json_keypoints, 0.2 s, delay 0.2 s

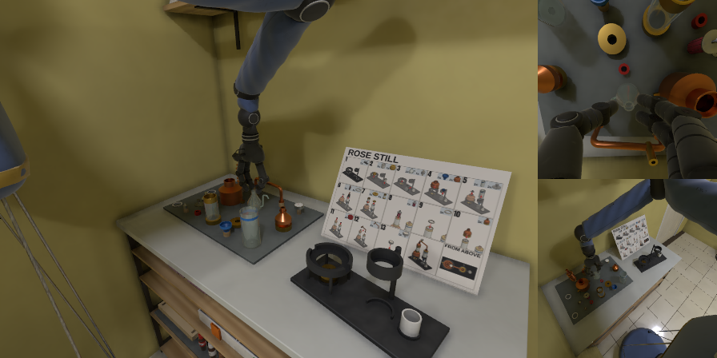R 778 -54 105, 1 3 -100, 6 100 3, 28, tips 0 -26 177, 15 24 178, -15 25 179. Base. Camera 102 -747 535, 68 62 -38, 65 -75 -5
{"arm": {"points": [777.4, -58.2, 224.5, 776.9, -78.4, 103.7, 779.7, -30.5, 105.3], "thumb": [0.0, -25.9, 176.6], "index": [15.2, 24.5, 178.3], "middle": [-15.2, 24.7, 178.5]}, "base": [0.0, 0.0, 0.000]}

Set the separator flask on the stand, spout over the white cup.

{"arm": {"points": [777.3, -57.8, 212.2, 776.9, -78.0, 91.5, 779.7, -29.9, 93.1], "thumb": [0.0, -26.2, 176.6], "index": [15.2, 24.9, 178.6], "middle": [-15.2, 24.7, 177.9]}}
